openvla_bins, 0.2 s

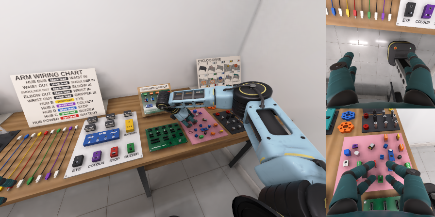R 159 66 610, 70 46 55, 19 62 -76, 22, tips 19 -19 131, 19 19 131, -19 19 131, -19 -19 131. L -435 208 235, 0 77 63, 94 -22 27, 112, tips 19 66 131, 19 -66 131, -19 -66 131, -19 66 131. Base. Camera 1302, 0 -77 -63

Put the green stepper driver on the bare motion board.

128 128 128 128 128 128 50 128 128 128 128 128 128 128 128 128 128 128 128 128 128 128 128 128 128 255 128 128 128 128 128 128 128 128 128 128 128 128 128 128 128
